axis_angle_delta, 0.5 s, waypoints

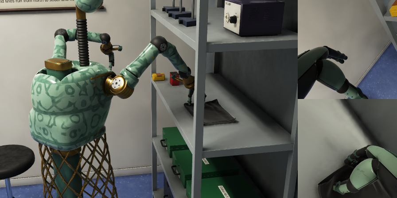R 468 -307 15, 1 11 -99, 94 -34 -3, 50, tips 13 10 105, 18 71 106, 4 76 105. L 458 211 117, 0 0 -100, -82 -57 0, 81, tips 13 10 103, 18 -89 104, 3 -89 105. Camera -1054 -1148 665, 76 55 -34, 59 -81 -1

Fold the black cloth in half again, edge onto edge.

right position: 0.0 0.0 0.0; rotation: 0.45 0.80 -0.40 0.3; gripper: 7.6; thumb: 0.0 -1.6 0.0; index: 0.0 1.3 0.0; middle: 0.0 0.8 0.0
left position: 0.0 0.0 0.0
